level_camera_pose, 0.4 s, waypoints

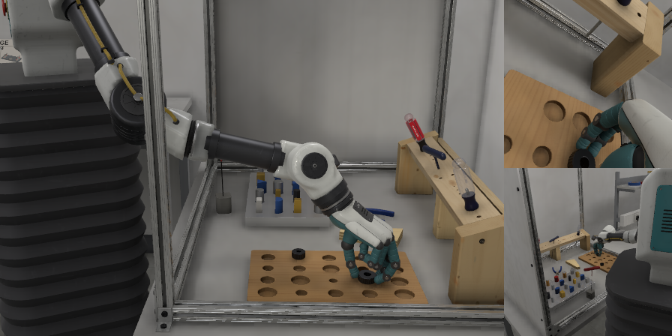R 200 502 916, 0 100 0, 96 0 -29, 25, tips 15 25 124, 24 65 126, 7 66 125, -10 41 57, -22 41 52. Base. Camera 1315, 0 32 95, 100 1 0
R550626479500600500596500471025t500500500i500500500m500500500r500500500l500500500 B500500500

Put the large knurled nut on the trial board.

R550622479500600500596500471010t501512498i499493498m500494498
